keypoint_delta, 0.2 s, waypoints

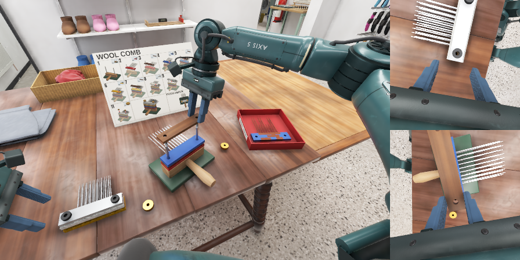R 4 302 414, -15 98 -14, -69 0 73, 31. L -351 400 179, 31 94 13, 39 0 -92, 58. Base. Camera 488, 0 65 76, 100 0 0

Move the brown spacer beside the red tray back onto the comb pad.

R499505498479501524522501479 B500500500
